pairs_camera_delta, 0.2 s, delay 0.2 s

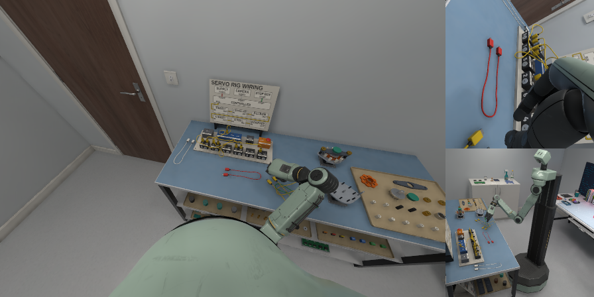R 260 134 748, 15 31 94, -82 -49 30, 6, tips 19 38 149, 21 75 150, 8 52 90, -14 48 80. Base. Head -8 50. Camera 777, 0 -65 -76

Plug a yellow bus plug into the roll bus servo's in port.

position x=+36 y=+8 z=+30 rotation rx=+9.1 ry=-6.0 rz=-19.6 grip=-1 thumb thumb_x=+0 thumb_y=+1 thumb_z=+0 index index_x=+0 index_y=+0 index_z=+0 middle middle_x=+0 middle_y=-1 middle_z=-1 ring ring_x=+0 ring_y=+0 ring_z=-1 | head pan=+0.1 tilt=+0.0
